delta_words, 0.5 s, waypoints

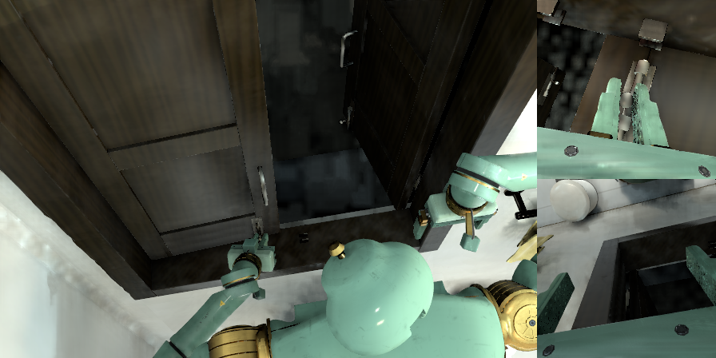R 292 996 411, 0 100 0, -99 0 -15, 110. L -101 1317 525, 18 61 77, -98 14 12, 13. Camera 2324, -5 88 47, 100 6 0

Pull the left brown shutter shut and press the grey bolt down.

R right 0 tipaway 0 L up 3 near 19 tipaway 1 cw 3 close 13
